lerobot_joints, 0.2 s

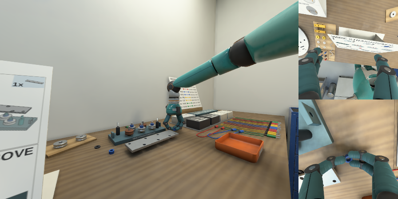R joints 92 85 -98 74 109 -70 115, 491 -518 13, -2 0 -100, -35 -94 1, 6, tips 0 -14 129, 12 8 131, -12 10 131. L joints 132 69 -84 71 -65 115 -55, 487 283 377, 0 0 -100, 0 -100 0, 126, tips 0 75 145, 12 -74 147, -12 -74 147. Torso joints 463. Base. Head -41 2. Camera 175 -60 200, 75 -66 -4, -66 -75 0
{"right_j1.pos": 92.2, "right_j2.pos": 85.1, "right_j3.pos": -98.5, "right_j4.pos": 74.3, "right_j5.pos": 108.5, "right_j6.pos": -70.1, "right_j7.pos": 115.2, "right_grip.pos": 5, "right_thumb_x.pos": 0.0, "right_thumb_y.pos": -14.1, "right_thumb_z.pos": 129.2, "right_index_x.pos": 11.5, "right_index_y.pos": 8.0, "right_index_z.pos": 130.8, "right_middle_x.pos": -11.5, "right_middle_y.pos": 9.5, "right_middle_z.pos": 131.2, "left_j1.pos": 131.5, "left_j2.pos": 68.8, "left_j3.pos": -83.6, "left_j4.pos": 70.8, "left_j5.pos": -64.8, "left_j6.pos": 114.5, "left_j7.pos": -55.2, "left_grip.pos": 100, "left_thumb_x.pos": 0.0, "left_thumb_y.pos": 75.1, "left_thumb_z.pos": 145.4, "left_index_x.pos": 11.5, "left_index_y.pos": -74.1, "left_index_z.pos": 146.5, "left_middle_x.pos": -11.5, "left_middle_y.pos": -74.1, "left_middle_z.pos": 146.5, "t1.pos": 463.1, "forward.pos": 0.0, "left.pos": 0.0, "turn_left.pos": 0.0, "pan.pos": -41.3, "tilt.pos": 2.1}

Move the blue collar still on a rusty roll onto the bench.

{"right_j1.pos": 90.8, "right_j2.pos": 84.5, "right_j3.pos": -98.5, "right_j4.pos": 74.1, "right_j5.pos": 108.4, "right_j6.pos": -68.5, "right_j7.pos": 115.1, "right_grip.pos": 0, "right_thumb_x.pos": 0.0, "right_thumb_y.pos": -9.3, "right_thumb_z.pos": 127.1, "right_index_x.pos": 11.5, "right_index_y.pos": 4.7, "right_index_z.pos": 128.9, "right_middle_x.pos": -11.5, "right_middle_y.pos": 2.6, "right_middle_z.pos": 127.2, "left_j1.pos": 131.5, "left_j2.pos": 68.8, "left_j3.pos": -83.6, "left_j4.pos": 70.8, "left_j5.pos": -64.8, "left_j6.pos": 114.5, "left_j7.pos": -55.2, "left_grip.pos": 100, "left_thumb_x.pos": 0.0, "left_thumb_y.pos": 75.1, "left_thumb_z.pos": 145.4, "left_index_x.pos": 11.5, "left_index_y.pos": -74.1, "left_index_z.pos": 146.5, "left_middle_x.pos": -11.5, "left_middle_y.pos": -74.1, "left_middle_z.pos": 146.5, "t1.pos": 463.2, "forward.pos": -0.1, "left.pos": 0.0, "turn_left.pos": 0.0, "pan.pos": -41.2, "tilt.pos": 2.1}
